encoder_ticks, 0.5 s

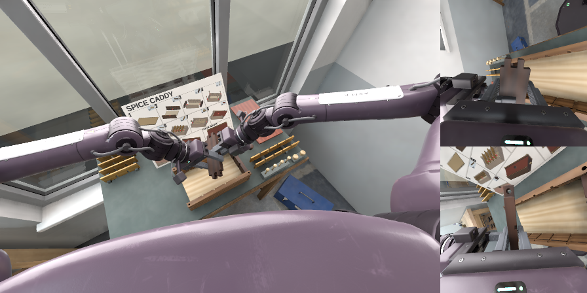R joints 96 53 -121 117 -25 14 -26, 408 -33 201, -1 71 -70, 0 -70 -71, 18. L joints 75 49 -97 121 -37 0 154, 375 -26 202, 0 -71 -71, -1 71 -71, 57. Torso joints 838. Base. Camera 124 -11 714, 52 -8 -85, -15 -99 0
3142,2648,670,3384,1766,2204,1747,18,2905,2602,945,3420,1622,2054,3806,57,838,0,0,2048

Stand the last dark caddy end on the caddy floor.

3141,2647,670,3382,1767,2204,1746,0,2906,2600,945,3419,1620,2054,3808,78,838,0,0,2048
